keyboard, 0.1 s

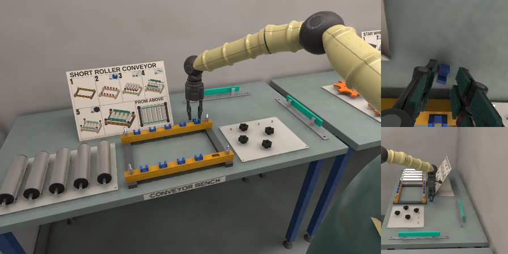R 9 610 1002, 0 100 0, 100 0 1, 30. Base. Camera 659, -1 56 83, 100 2 0

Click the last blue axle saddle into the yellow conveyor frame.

> f5 s1
